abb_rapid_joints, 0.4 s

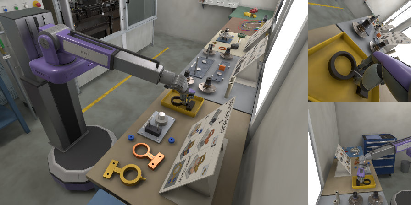R joints -13 79 228 38 -66 -90, 748 274 881, 16 0 -99, 2 100 1, 15, tips 15 33 122, 25 62 123, 5 64 122, -8 29 64, -17 31 56. Torso joints 712. Camera 1012 -617 1594, -37 69 -62, 86 50 4
MoveAbsJ [-13.3,79.5,228.0,37.6,-65.5,-90.0], vmax, fine, tool0;
g_MoveTo 15.3;
Set_thumb [14.5,32.8,121.8];
Set_index [24.6,62.4,122.8];
Set_middle [4.9,63.8,122.4];
Set_ring [-7.7,28.7,64.4];
Set_little [-16.6,30.7,56.5];
Set_torso [711.5];

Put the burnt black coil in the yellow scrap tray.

MoveAbsJ [-13.4,79.5,228.9,37.5,-65.5,-89.9], vmax, fine, tool0;
g_MoveTo 19.1;
Set_thumb [14.3,30.4,121.3];
Set_index [24.6,65.0,123.1];
Set_middle [4.9,64.8,122.4];
Set_ring [-8.2,28.7,63.9];
Set_little [-16.7,31.0,57.6];
